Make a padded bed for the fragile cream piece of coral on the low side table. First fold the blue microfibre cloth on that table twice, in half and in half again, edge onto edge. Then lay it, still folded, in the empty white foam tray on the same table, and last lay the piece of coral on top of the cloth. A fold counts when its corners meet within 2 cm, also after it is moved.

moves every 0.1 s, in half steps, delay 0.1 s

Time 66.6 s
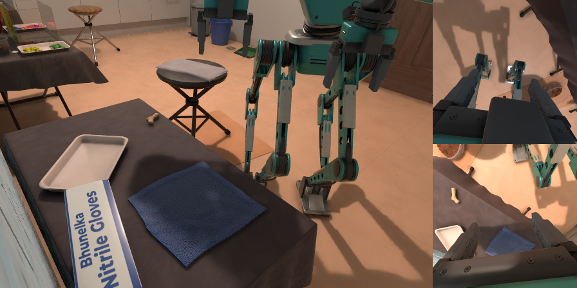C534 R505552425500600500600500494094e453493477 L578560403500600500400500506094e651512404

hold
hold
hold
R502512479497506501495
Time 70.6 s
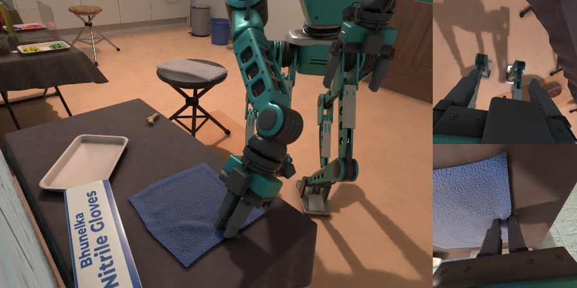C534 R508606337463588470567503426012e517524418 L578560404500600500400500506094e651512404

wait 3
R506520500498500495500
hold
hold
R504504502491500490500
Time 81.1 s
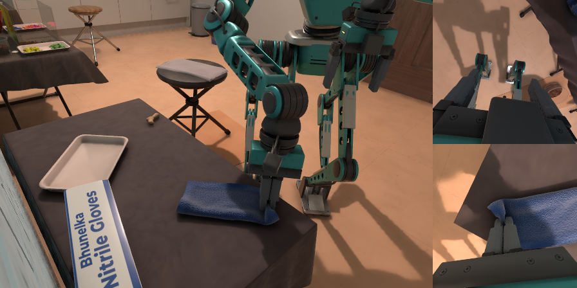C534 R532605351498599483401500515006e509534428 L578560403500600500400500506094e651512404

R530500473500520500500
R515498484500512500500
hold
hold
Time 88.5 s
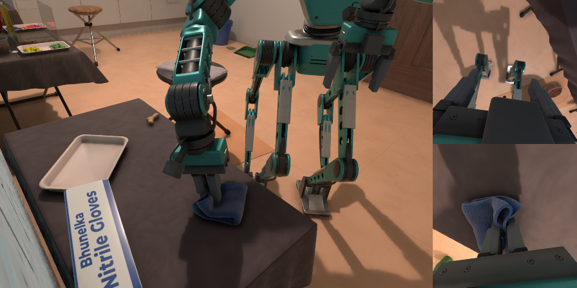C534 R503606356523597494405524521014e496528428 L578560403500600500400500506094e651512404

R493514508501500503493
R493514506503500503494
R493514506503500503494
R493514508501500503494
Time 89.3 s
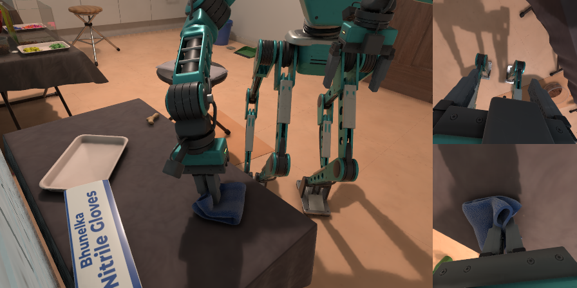C534 R502606356523597494405524521011e496528429 L578560403500600500400500506094e651512404

R496490505498508499500
R500464504497516497500
R506436502494524493500e453508546
R506416500490530492500
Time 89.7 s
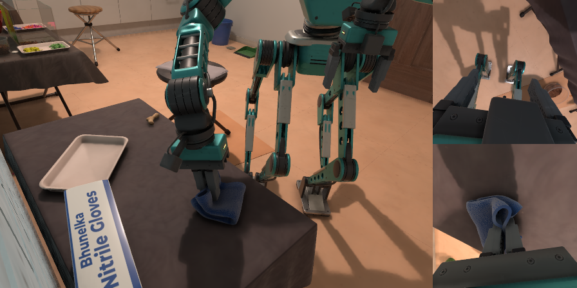C534 R502603357523597492407524526011e491529432 L578560403500600500400500506094e651512404

R491422505489532491500
R477440510489534489500
R455464514489534489500
R440482519489532489500
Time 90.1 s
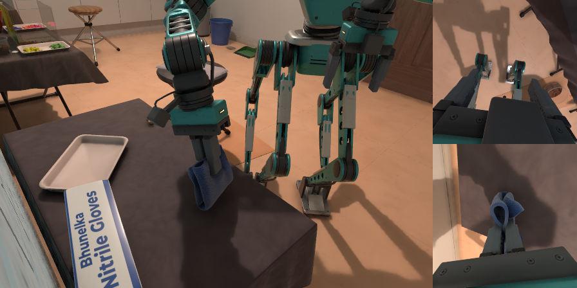C534 R502588358525595480415531542010e480529443 L578560403500600500400500506094e651512404

R431492522487532488500
R426496524487534488500
R425498526489532489500
R423498525489532491500
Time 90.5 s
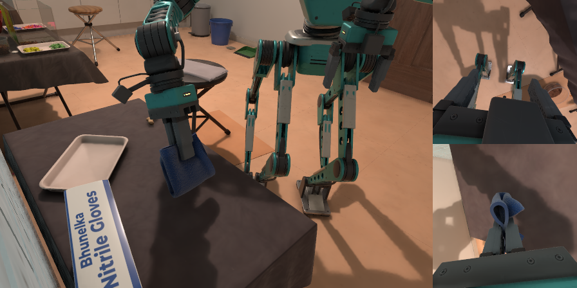C534 R488584362526590465430542558010e472528456 L578560403500600500400500506094e651512404

R423498525489534491500e481496553
R423498525489534489500
R423500525489532489500
R423498525489532491500
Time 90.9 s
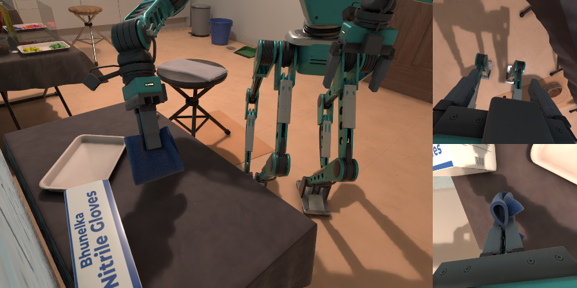C534 R469583368521584450452553570010e467526468 L578560403500600500400500506094e651512404

R423498525489534491500
R426500524489534491500
R427504524489532491500
R427508524489530491500
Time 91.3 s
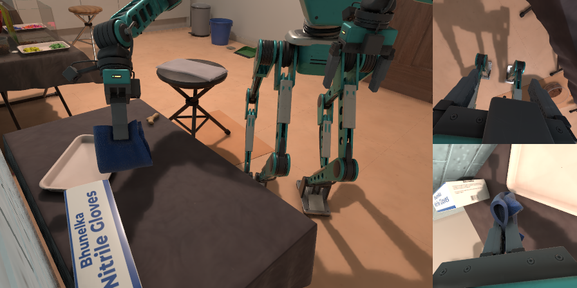C534 R452583374513578439473562574010e464524477 L578560403500600500400500506094e651512404

R426516524490530492500
R427522524490528492500
R440522521492524493500
R455518514494518493500
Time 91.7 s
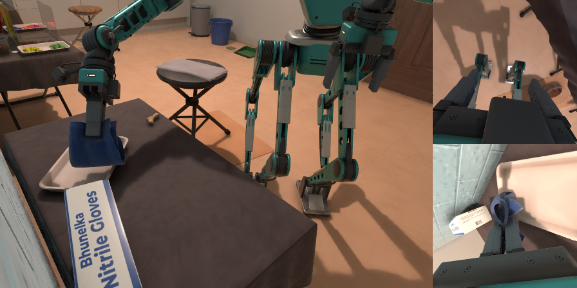C534 R436586379503573431493569572010e465526481 L578560403500600500400500506094e651512404

R476510505
R492504503498504499500
hold
hold
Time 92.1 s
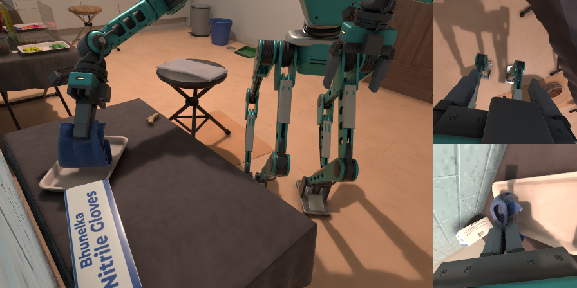C534 R430588382499571429500571571010e466527481 L578560403500600500400500506094e651512404

hold
hold
R500516500
R501532503499502497500
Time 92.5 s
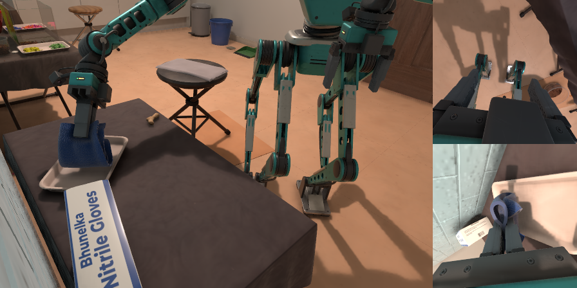C534 R430588382499571429500571571010e466527481 L578560403500600500400500506094e651512404

R503538510
R500532515496502500500
R500530522491502501500
R499524523490502498500
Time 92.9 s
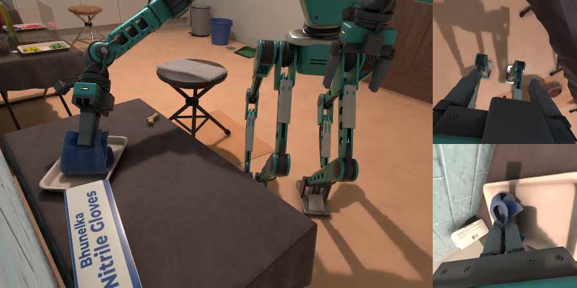C534 R430596384499570428501572570010e469531480 L578560403500600500400500506094e651512404

R499522519492502499500
R501520509491502501500
R501514503494500500500
hold
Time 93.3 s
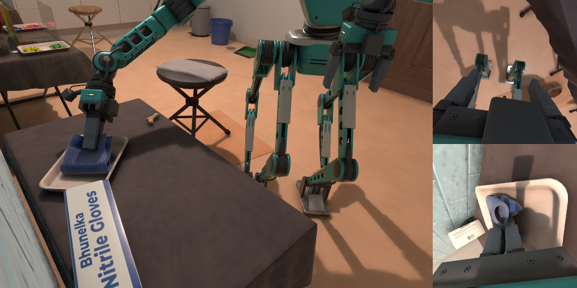C534 R430601387498565424501576565010e473536482 L578560403500600500400500506094e651512404

hold
hold
hold
hold
R500492500
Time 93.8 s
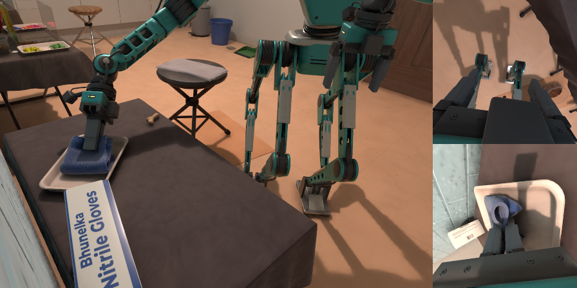C534 R430601387499565424501576565010e474536481 L578560403500600500400500506094e651512404

R501486498
R501484498
R500486500500500500511
hold
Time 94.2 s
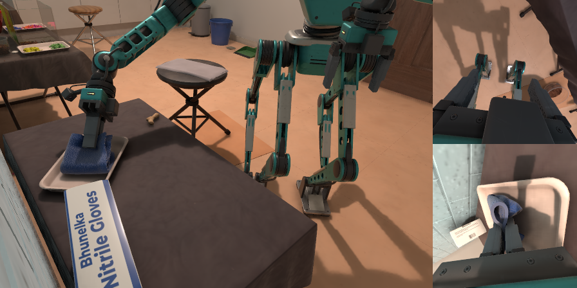C534 R430599387499565424501576565010e473535483 L578560403500600500400500506094e651512404

R500496500
R499496497
R500494494
hold
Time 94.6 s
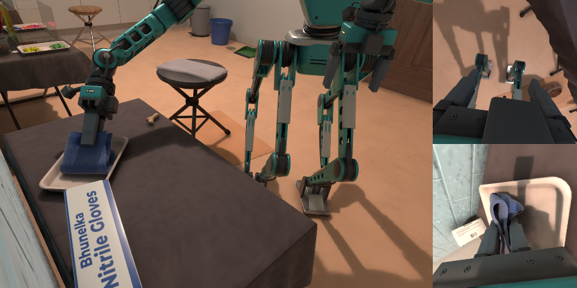C534 R430598387499565424501576565021e472534483 L578560403500600500400500506094e651512404

R501498498
hold
hold
hold
R499500508
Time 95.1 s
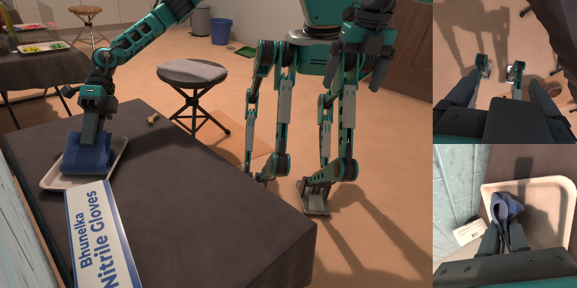C534 R430597386499565424501576565021e472534483 L578560403500600500400500506094e651512404

R499502519
R500504522
R501504520
hold
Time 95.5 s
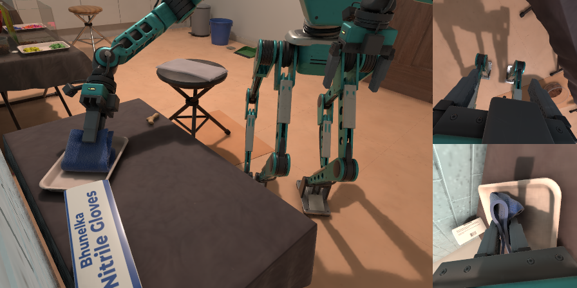C534 R430598390499565424501576565021e472534486 L578560403500600500400500506094e651512404

hold
R500500500
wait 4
R499500487
R501500472
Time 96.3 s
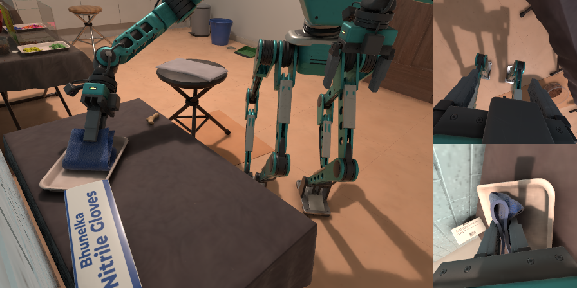C534 R430598391499565424501576565021e472534487 L578560403500600500400500506094e651512404

R501500466
R499500471500500500515
R499498482
R500496494e505506498
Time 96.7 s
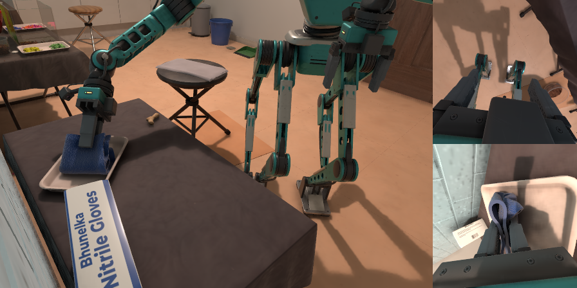C534 R430598385499565424501576565021e472534481 L578560403500600500400500506094e651512404

R500494500e503504503
R502494501
R500494500
hold
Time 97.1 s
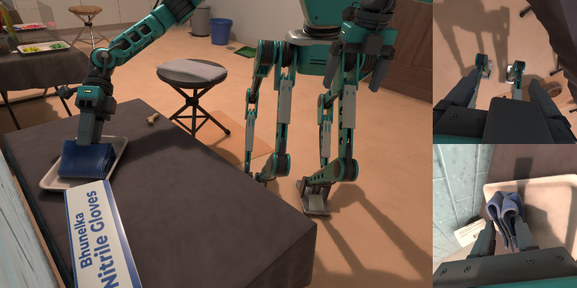C534 R430596384499565424501576565036e472535481 L578560403500600500400500506094e651512404

hold
hold
R502502496513500499500
R502502496529500499500
R499500497534500501500
